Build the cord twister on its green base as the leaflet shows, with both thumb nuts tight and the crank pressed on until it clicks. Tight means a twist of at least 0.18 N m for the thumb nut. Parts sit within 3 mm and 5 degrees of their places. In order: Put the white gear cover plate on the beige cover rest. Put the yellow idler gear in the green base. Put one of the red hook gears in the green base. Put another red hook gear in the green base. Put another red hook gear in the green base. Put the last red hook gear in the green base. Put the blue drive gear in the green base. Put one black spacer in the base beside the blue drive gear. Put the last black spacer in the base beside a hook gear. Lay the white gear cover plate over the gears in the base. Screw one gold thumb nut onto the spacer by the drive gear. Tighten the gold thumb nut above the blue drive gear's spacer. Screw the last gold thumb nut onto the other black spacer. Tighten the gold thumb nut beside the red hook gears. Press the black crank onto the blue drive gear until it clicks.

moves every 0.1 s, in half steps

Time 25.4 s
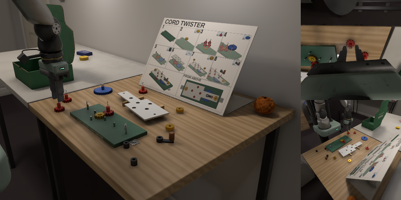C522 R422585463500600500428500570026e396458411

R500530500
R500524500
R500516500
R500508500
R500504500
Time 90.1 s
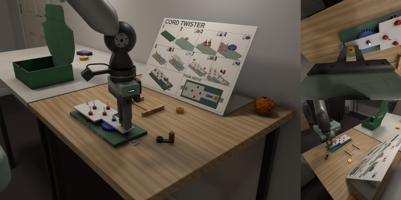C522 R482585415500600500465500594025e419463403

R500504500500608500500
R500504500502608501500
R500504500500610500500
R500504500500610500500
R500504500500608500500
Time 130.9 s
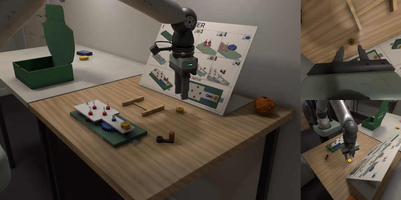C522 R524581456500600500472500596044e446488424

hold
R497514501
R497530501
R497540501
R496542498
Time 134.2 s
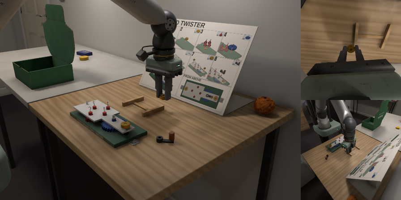C522 R508582456500600500420500561025e440479420

R424492502500410500500
R424492502500408500500
R425494500499408502500
R425494500499410502500
R424494502500410500500
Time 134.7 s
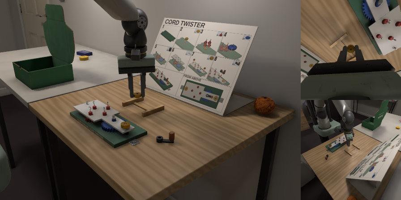C522 R487580456500600500403500477025e430470411

R425494500500408500500
R424494502499408502500e460478481
R424496502499410502500e461478484
R421496503500410500500
R424496502500410500500
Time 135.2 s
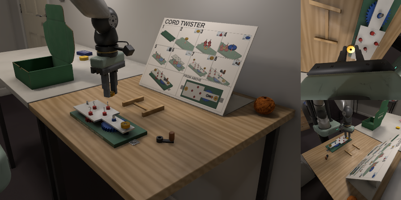C522 R467579456500600500448500414025e419463406

R424498502499410502500
R426498503499410502500
R436502501500422500500
R449508501502438501500
R471516502501462503500
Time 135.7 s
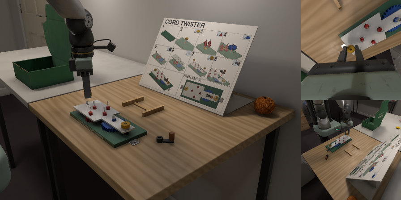C522 R448580457500600500526500403025e411459402

R490520502500486500500
R499514502500498500500
hold
hold
R501502498
R501506498
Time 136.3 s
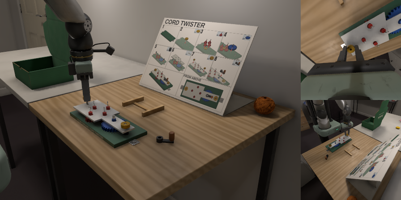C522 R448583457500600500529500404025e413460403

R500508500
R500510500
R500510500
R500510500
hold
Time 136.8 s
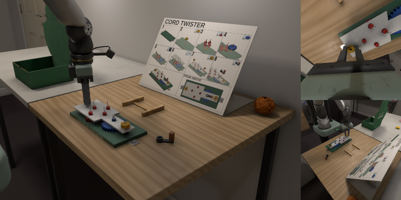C522 R447585457500600500529500404025e415461404

R500502500
hold
hold
R500504500500546500500
R500504500500592500500
R500504500500608500500
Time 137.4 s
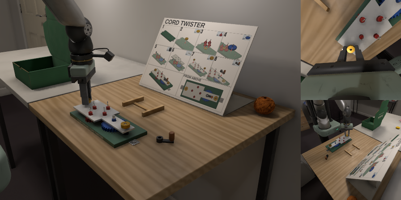C522 R447585457500600500485500401025e414461405

R500504500500608500500
R502504501500610500500
R502504501500610500500
R502504501500610500500
R500504500500610500500
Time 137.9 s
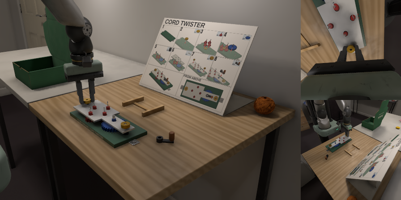C522 R447585457500600500407500463025e410460409

R500504500500610500500
R500504500500608500500
R500504500500608500500
R500504500500610500500
R500504500500610500500
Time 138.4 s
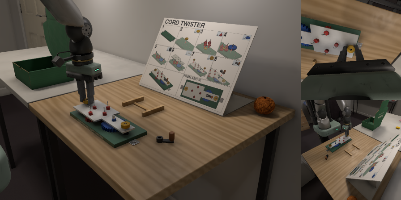C522 R447585457500600500421500562025e407460412

R500504500500610500500
R500504500500610500500
R500504500500610500500
R500504500500610500500
R500504500500608500500
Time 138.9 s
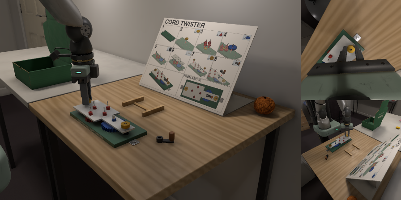C522 R448586457500600500513500599025e404460414

R500504500500608500500
R500504500500610500500
R500504500500610500500
R500504500500610500500
R500504500500610500500
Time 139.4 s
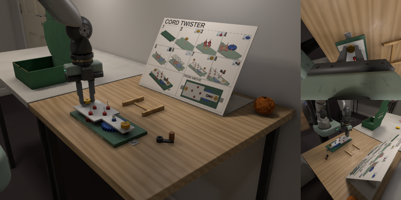C522 R448586457500600500588500548025e401460418

R500504500500610500500
R500504500500610500500
R500504500500602500500
R500504500500564500500
hold
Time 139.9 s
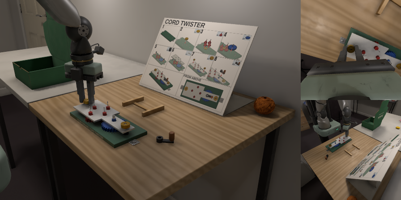C522 R447586457500600500592500462025e397461421

R500504500500504500500
hold
R500504500500500500515
R500504500500500500510
hold
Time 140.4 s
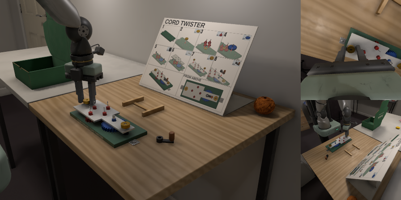C522 R447586457500600500592500461035e398461421

hold
R500500500500492500500
R502500501500454500500
R502498501500414500500
R500498500500396500500
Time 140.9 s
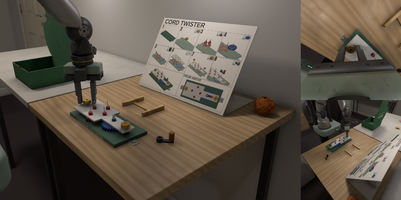C522 R448586457500600499600500504035e399461420

R500500500500392500500
R500500500500392500500
R500500500500392500500
R500500500500392500500
R500500500500392500500
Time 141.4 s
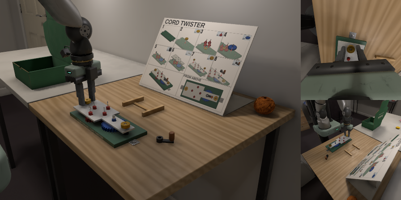C522 R448586457501600500546500589035e402460416

R500500500499392502500
R500500500499392502500
R500500500500392500500
R500498500500392500500
R500500500500394500500
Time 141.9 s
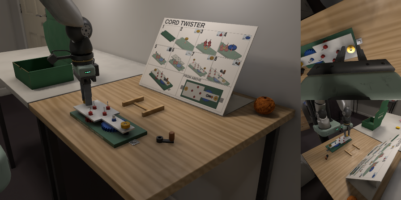C522 R448586457500600500447500585035e405460413

R500500500500394500500
R500500500500392500500
R500500500500392500500
R500500500500392500500
R500500500500392500500
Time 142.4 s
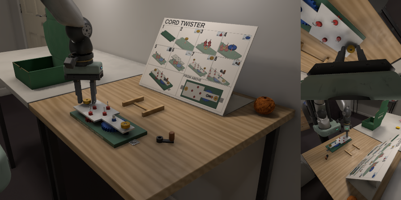C522 R447586457500600500400500508035e408460410

R500500500500392500500
R500500500500392500500
R500500500500392500500
R500500500500392500500
R500498500500392500500
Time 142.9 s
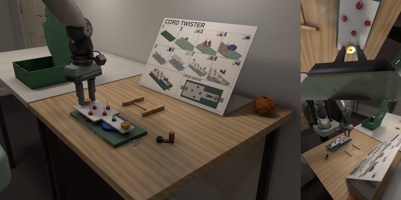C522 R448586457500600500443500418035e412460407

R500498500500392500500
R500500500500394500500
R500500500500400500500
R500500500500438500500
R500500500500480500500
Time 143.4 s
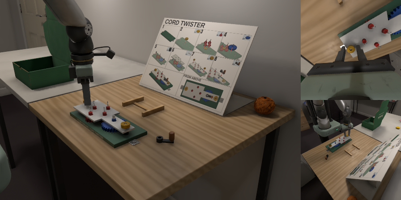C522 R448585457500600500529500404035e415461404

hold
R500500500500500500465
hold
hold
hold
R500500500500508500500
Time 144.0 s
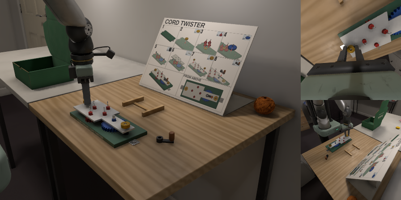C522 R448585457500600500529500404025e415461404

R500502500500546500500
R500502500500588500500
R500502500500606500500
R500502500500608500500
R500502500500608500500
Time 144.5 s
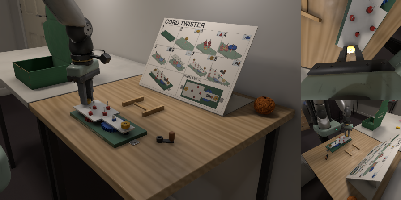C522 R448585457500600500455500411025e412460407

R500502500500608500500
R500502500500608500500
R500502500500608500500
R500502500500608500500
R500502500500608500500
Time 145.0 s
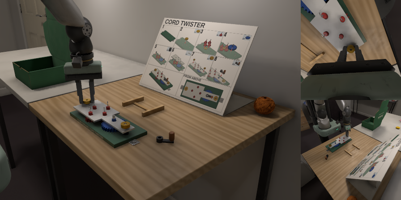C522 R447585457500600500400500494025e409460410

R500502500500608500500
R500502500500608500500
R502502501500608500500
R502502501500608500500
R502502501500610500500
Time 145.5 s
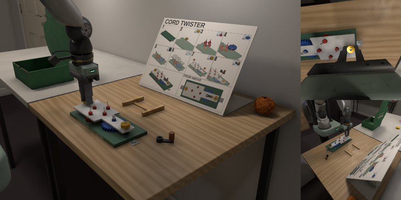C522 R447586457500600500444500583025e406460413

R500502500500608500500
R500502500500608500500
R500502500500608500500
R500502500500608500500
R500502500500608500500
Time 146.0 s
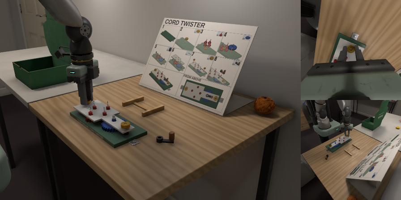C522 R447586457500600500544500590025e402460416

R500502500500608500500
R500502500500608500500
R500502500500608500500
R500502500500608500500
R500502500500608500500
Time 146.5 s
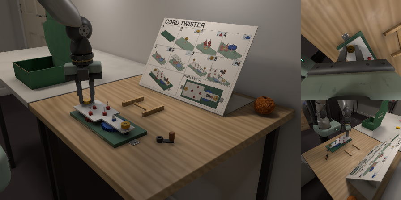C522 R447586457500600500598500518025e399460419

R500502500500600500500
R500502500500562500500
hold
hold
hold
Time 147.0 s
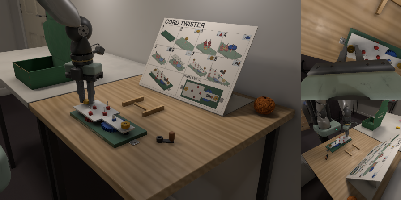C522 R448586457500600500592500460025e397461421

R500502500500500500515
R500502500500500500510
hold
hold
R500500500500474500500
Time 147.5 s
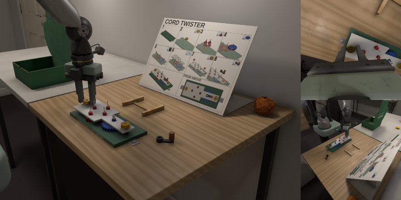C522 R447586457500600500593500463035e397461421

R500500500500430500500
R500500500500400500500
R500500500500392500500
R500500500500392500500
R500500500500392500500
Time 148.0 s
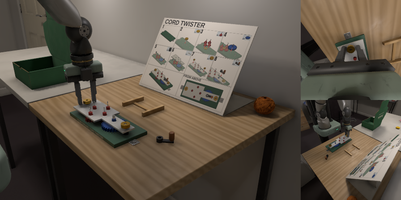C522 R447586457501600500584499554035e401460418

R500500500499392502500
R500500500499392502500
R500500500500392500500
R500500500500394500500
R500500500500394500500
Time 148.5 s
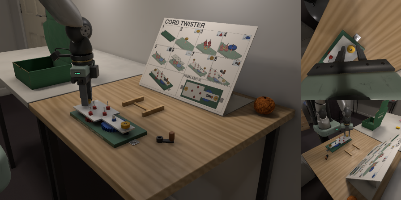C522 R447586457500600500497500600035e404460415

R500500500500392500500
R500500500500392500500
R501500498500392500500
R501500498500392500500
R500500500500392500500
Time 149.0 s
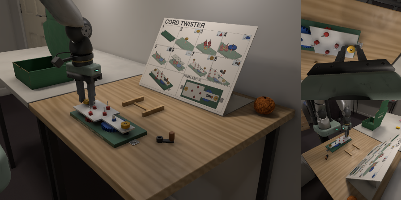C522 R448586457500600501412500547035e407460412

R499500502499392502500
R500500500500392500500
R500500500500392500500
R500500500500392500500
R500500500500392500500
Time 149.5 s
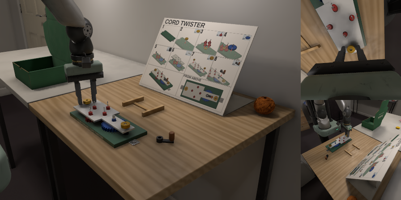C522 R448586457499600500415500448035e410460409

R500500500500394500500
R500500500500392500500
R500500500500392500500
R500498500500392500500
R500500500500392500500
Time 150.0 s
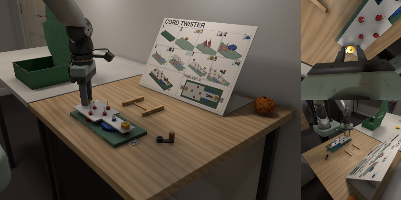C522 R448586457500600499502499400035e414461405

R500500500500418500500
R500500500500462500500
hold
hold
R500500500502500501465
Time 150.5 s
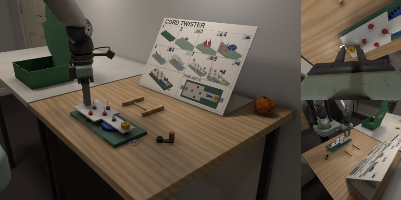C522 R448586457500600499529499404035e415461404

hold
hold
hold
R500500500500526500500
R500500500500570500500
R500500500500598500500
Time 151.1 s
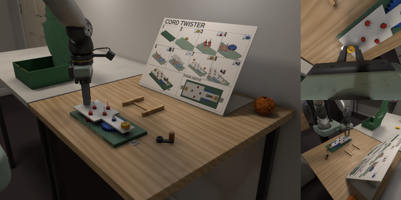C522 R448586457500600500504500400025e414461405

R500500500500606500500
R500500500500608500500
R500502500500608500500
R500502500500608500500
R500502500500608500500
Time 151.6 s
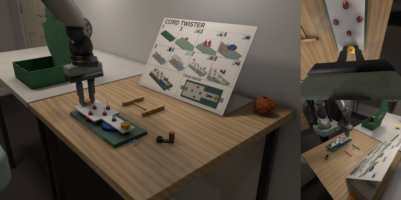C522 R448586457500600500423500437025e410460408

R500502500500608500500
R499502502500608500500
R499502502500608500500
R500502500500608500500
R500502500500608500500
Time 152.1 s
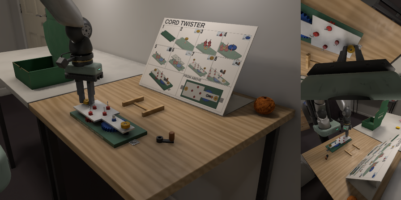C522 R447586457500600500406500535025e407460411

R500502500500608500500
R500502500500608500500
R500502500500608500500
R500502500500608500500
R500502500500608500500
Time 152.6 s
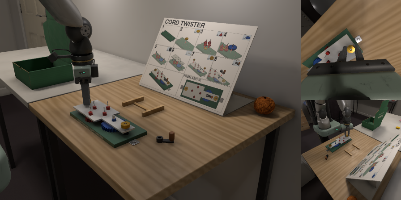C522 R447586457500600500483500599025e404460414

R500502500500608500500
R500502500500608500500
R500502500500608500500
R500502500500608500500
R501502498500608500500
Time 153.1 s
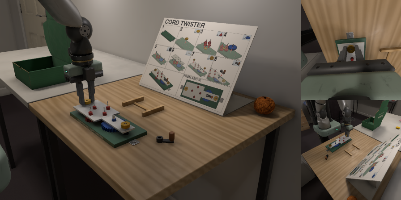C522 R447586457500600500576500564025e401460418

R501502498500608500500
R501502498500608500500
R501502498500608500500
R501502498500582500500
R501502498500538500500
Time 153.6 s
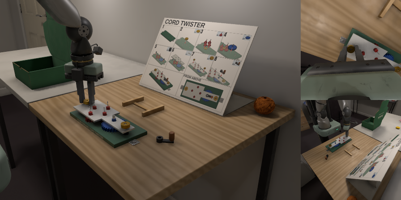C522 R448586457500600500595500469025e398461421

hold
hold
R501502498500500500514
R501502498500500500510
hold
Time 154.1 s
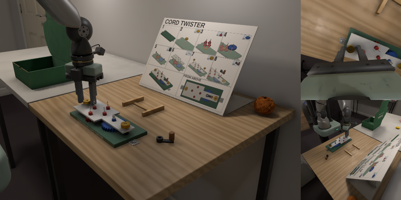C522 R448586457500600500592500460039e398461421

hold
R499500502500492500500
R499500502500454500500
R500498500500412500500
R501498498500394500500
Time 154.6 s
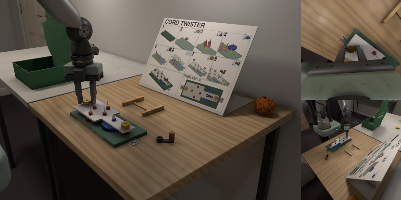C522 R447586457500600500600500494035e399461420

R500500500500392500500
R500500500500392500500
R500500500500392500500
R500500500500392500500
R500500500500392500500
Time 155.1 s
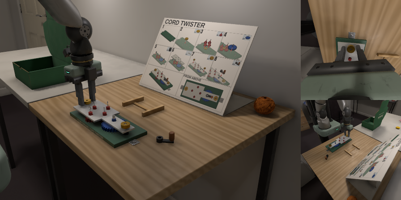C522 R448586457501600500555500583035e402460416

R500500500500392500500
R500500500500392500500
R500500500499392502500
R500500500499394502500
R500500500500394500500
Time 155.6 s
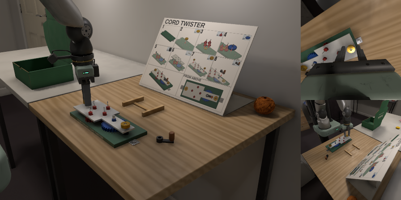C522 R448586457500600500457500590035e406460413

R500500500500392500500
R500500500500392500500
R500500500500392500500
R500500500500392500500
R500500500500392500500
